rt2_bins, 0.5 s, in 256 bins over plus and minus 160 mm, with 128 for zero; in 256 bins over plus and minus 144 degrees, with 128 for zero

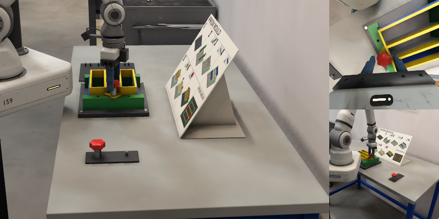R 247 282 100, -1 0 -100, -50 87 0, 52. Base. Camera 1418 -800 693, -61 69 -39, 74 67 2

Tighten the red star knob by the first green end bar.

0 128 128 128 128 128 128 224 128 128 128
